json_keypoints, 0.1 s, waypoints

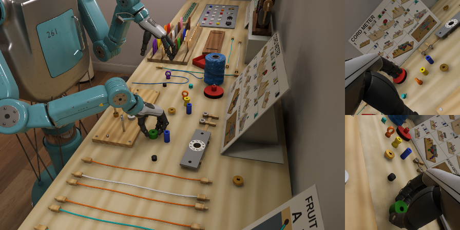R 508 -110 20, 0 0 -100, 70 71 1, 23, tips 15 27 124, 22 64 125, 4 66 125. L 437 142 181, 0 0 -100, -100 0 0, 96, tips 15 12 123, 21 -106 124, 4 -106 125. Base. Camera 814 -808 643, -26 77 -59, 95 31 -1
{"right": {"points": [507.2, -110.6, 139.7, 492.8, -125.7, 19.5, 522.9, -94.9, 19.8], "thumb": [15.4, 27.0, 124.3], "index": [21.6, 63.8, 125.2], "middle": [3.6, 66.2, 125.4]}, "left": {"points": [436.6, 141.9, 301.1, 378.5, 141.9, 181.1, 494.5, 141.9, 181.1], "thumb": [15.1, 12.0, 123.1], "index": [21.2, -105.7, 124.2], "middle": [4.1, -106.2, 125.3]}, "base": [0.0, 0.0, 0.000]}

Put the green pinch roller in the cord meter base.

{"right": {"points": [506.2, -110.9, 157.0, 496.8, -120.7, 36.9, 516.7, -100.4, 37.1], "thumb": [15.7, 36.7, 121.5], "index": [21.0, 59.3, 123.7], "middle": [3.8, 62.4, 124.0]}, "base": [0.5, 0.1, 0.000]}
